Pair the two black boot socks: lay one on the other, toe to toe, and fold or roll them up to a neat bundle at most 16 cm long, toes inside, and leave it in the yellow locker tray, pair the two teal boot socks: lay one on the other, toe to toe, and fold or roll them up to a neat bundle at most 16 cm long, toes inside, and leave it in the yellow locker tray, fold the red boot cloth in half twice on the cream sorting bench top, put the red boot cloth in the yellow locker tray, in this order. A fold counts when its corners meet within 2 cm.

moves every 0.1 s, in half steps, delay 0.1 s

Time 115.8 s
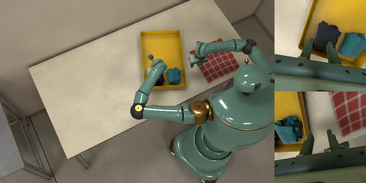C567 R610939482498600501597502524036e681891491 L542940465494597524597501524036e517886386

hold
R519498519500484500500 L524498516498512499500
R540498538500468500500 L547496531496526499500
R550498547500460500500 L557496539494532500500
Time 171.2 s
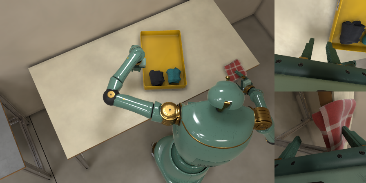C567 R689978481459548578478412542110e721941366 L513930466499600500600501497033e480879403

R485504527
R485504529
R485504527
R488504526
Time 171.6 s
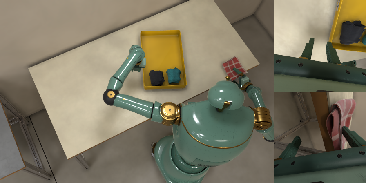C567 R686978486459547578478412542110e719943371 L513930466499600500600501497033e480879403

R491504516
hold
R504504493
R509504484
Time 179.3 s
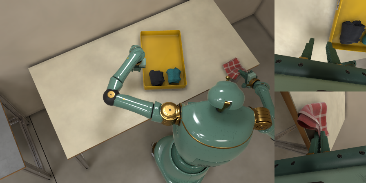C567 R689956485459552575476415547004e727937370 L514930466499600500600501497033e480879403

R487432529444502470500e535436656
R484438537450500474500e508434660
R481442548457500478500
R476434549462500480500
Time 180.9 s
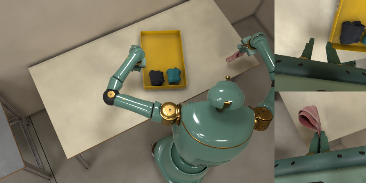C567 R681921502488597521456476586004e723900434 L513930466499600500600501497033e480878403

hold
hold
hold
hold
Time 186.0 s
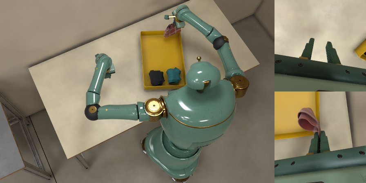C567 R573920549492596528474471592004e640892497 L468930453499600500595501530033e458878382

R414514506506532502500
R440534496506522502500
R465552485504514501500
R486564472
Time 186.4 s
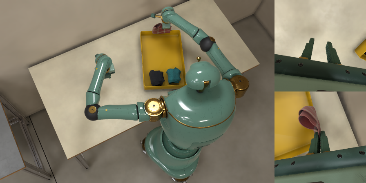C567 R558925550498595532493468594004e618887491 L468930452499600500595501530033e458878381

R497564463
R504558449497500501500
R506550435496500501500
R504548428494500500500
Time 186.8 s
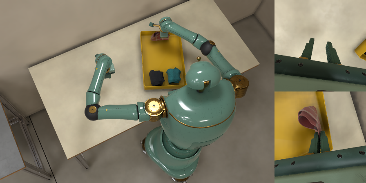C567 R557938541497595532495468595004e621897491 L468930453499600500595501530033e458878381

R504548428492500500500
R505550430
R506552435494500498500
R505554439494502498500
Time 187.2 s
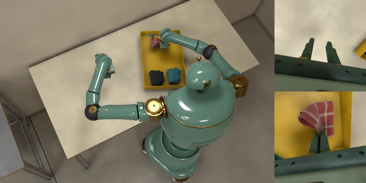C567 R558949526497596529495471596004e627907489 L468930453499600500595501530033e458878381

R503552444494502500500
R502550448494500500500
R502546454496500501514
R503530471498500499511
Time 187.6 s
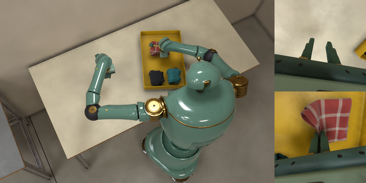C567 R558960515498597525495475597004e629915486 L468930453499600500595501530033e458878381

R502510488
hold
R501498496500500500510
R503498478
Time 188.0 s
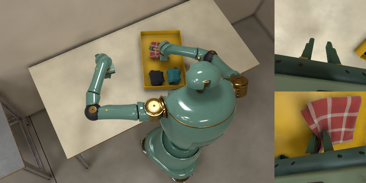C567 R558962512498597525495475597020e630917485 L468930453499600500595501530033e458878381

R503496457500500500505
R502476453
R503452463496500499517
R503426490485500500500
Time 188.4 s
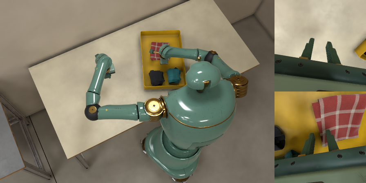C567 R559959504497597525495475597044e631918485 L468930453499600500595501530033e458878381

R500408519473500498519
R498400539465500497500
R498404541465500499500e473424521
R500438527477500499500
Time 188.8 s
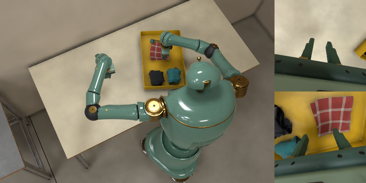C567 R559941509499600505495495600066e629905490 L468930453499600500595501530033e458878381

R500476508492500500500
hold
hold
hold
hold
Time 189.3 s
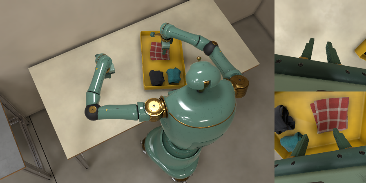C567 R559935511499600498495502600066e626899492 L468930453499600500595501530033e458878381

R513500498500516500497 L520500517500502500500
R526500498500532500495 L542502534500506500500
R532500498500538500500 L551504543500506500500
R531500495500538500497 L549506543500506500500
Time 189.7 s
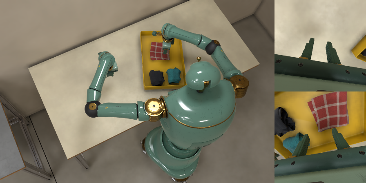C567 R562936511499600499510501600061e629899493 L473931457499600500596501527033e458879386

R529498494500540500500 L548506542500506500500
R530498497498540499497 L548504542502506501504
R530500497498538499500 L548504542502506501500
R531500495500538500497e533498508 L548504540500506500497
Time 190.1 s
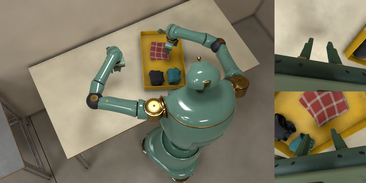C567 R569936510498600499538501593055e637897495 L483932466499600500597501523037e459880397

R531500495500538500500e534498506 L548504540500506500500
R531500495498538499500e534494506 L548504540500508500500
R530498497500538500500 L548504540502506501500
R531500495500538500495 L548504540503506499500
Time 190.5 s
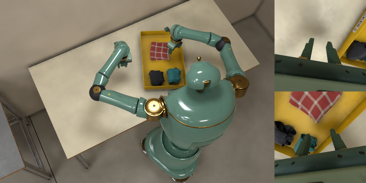C567 R575936509498600500562502578052e644895497 L494933475499600499598501519034e462881410

R531498495500538500500 L548504542503506499500
R531498495498538499497 L550504541500506500504
R531500495498538499500 L550504541500506500500
R531500495500538500500 L550502541502506501500
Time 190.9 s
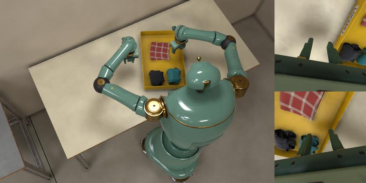C567 R582936508498600500582502558044e651893498 L504935484499600500599501514038e466882421

R529498494500538500500e532494499 L548504542502506501500
R529498494500538500495 L548504542500506500500
R529500494500538500500 L548504542500508500500
R530500497500538500497 L550504541502508501503
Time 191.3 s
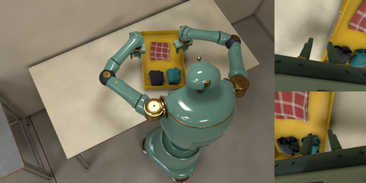C567 R588936506498600501595502532039e658891498 L514936493499600499600501510038e474883432

R530498497498538499500 L548504540503506499500
R526498496498536499500 L545504537503506499495
R516498497500522500500 L528502524
hold
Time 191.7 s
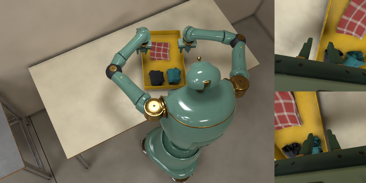C567 R594936506498600501600502506036e664888498 L524937502499600500600501505036e482883442

R501498498 L500498500500500500500
R501500498
hold
hold
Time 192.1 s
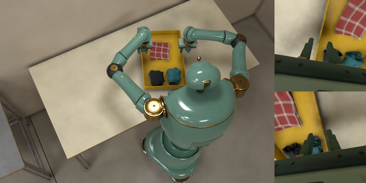C567 R594936505498600501600502505036e665888497 L524937502499600500600501505036e483883443

hold
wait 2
L499500497
hold
hold
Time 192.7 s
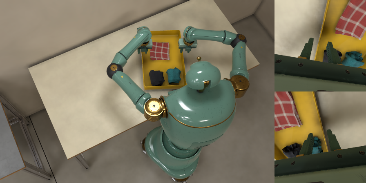C567 R594936505498600501600502505036e665888497 L524937502499600500600501505036e483883443

hold
R503518499 L503518499516500501500
R504536499 L504538499533498502500
R504546499e504540493 L503548497541498502500
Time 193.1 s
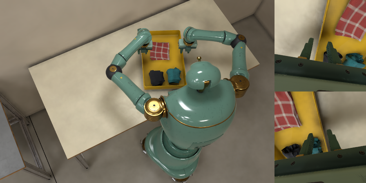C567 R594939505498600501600502505036e665888497 L524940502499600508600501505036e482885441

R502546501 L505546497539500502500
R502552501 L505552497531500501500
R502558501 L505558497521500500500
R502564501 L504564499
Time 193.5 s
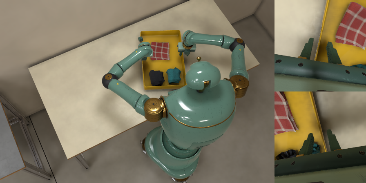C567 R595949506498600501600501505036e666896496 L525951502497595532600501506036e476895433

R504564501 L503564499
R503542499 L501542498
hold
hold
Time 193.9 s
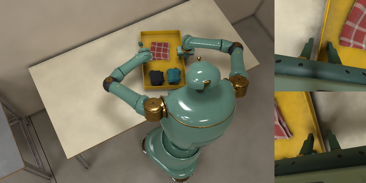C567 R595960506498600501600502505036e666904493 L525961502498594534600500506036e477903431

R502498501500498500482 L501498498500500500482
hold
hold
hold
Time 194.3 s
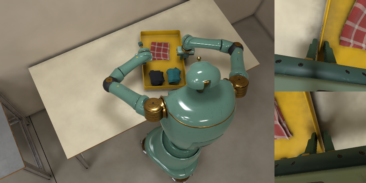C567 R595960506498600501600502506018e666904493 L525961502498594534600500506018e477903430

R501498498500500500482 L501498498500500500482
hold
hold
hold
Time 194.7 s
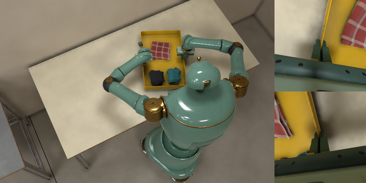C567 R595960506498600501600502506003e666904493 L525961502497594534600501506003e477903430

R500496500 L502496501
R500480500 L500480500
R499458497 L500458500
R499440497 L501438498
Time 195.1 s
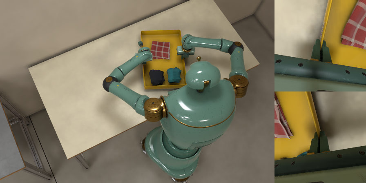C567 R595958506498600501600502506003e666903494 L525959502497594534600501507003e477902431

R501436498e501466509 L501434498
R500456500 L501454498
R500482500
hold
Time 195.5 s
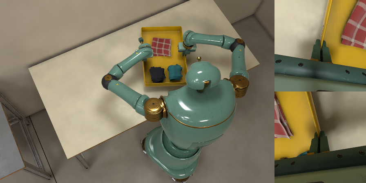C567 R595948506498600501600502506003e666897495 L525949502497594534600501507003e476896432

R501498498
L501496498
hold
hold
hold
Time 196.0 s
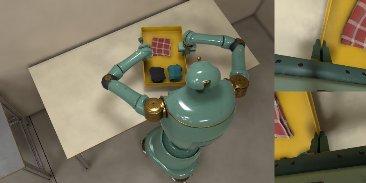C567 R595948506498600501600502506003e666897495 L525949502497594534600501506003e476896432

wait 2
B500499499
B502491493
B506477481
B509462468
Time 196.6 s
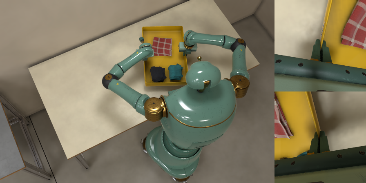C567 R598947507499600501600501505003e668897496 L528949504498594535600500505003e477896433

B510452460
R506498500 B510449458
B509454462
B507466471
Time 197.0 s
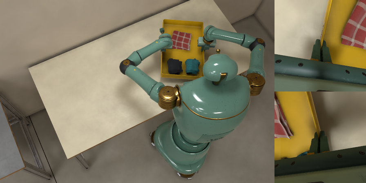C567 R632948516498600501600502493003e696897497 L562949521502594534600501493003e500896455

B504482484
hold
hold
hold
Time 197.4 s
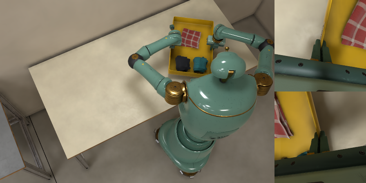C567 R642948518498600501599502489003e711897496 L573949526503594534599501489003e512896465

L504496499
hold
hold
R519498533500496500500 L518496522500496500500
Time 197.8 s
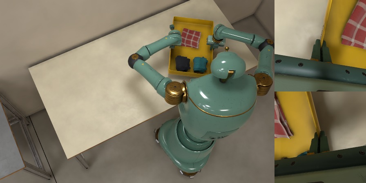C567 R643948518498600501599502489003e711897496 L573949526503594534599501489003e512896465

R539498571500492500500 L541496551500492500500
R550498589500490500500 L552498562500490500500
R548496586501490498500 L550498560501490498500
R547494584503490499500 L548494559503490499500
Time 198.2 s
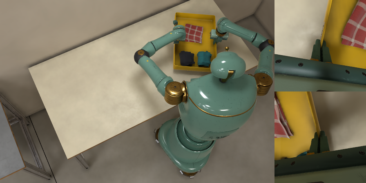C567 R651948532498600500600502496003e712897495 L581949536501594533600501495003e521896472

R546496586503492499500 L550494562503492499500
R548498586503490499500 L550496562503492499500
R547498584503490499500 L548498559503490499500
R539508569503492499500 L539506548503492499500
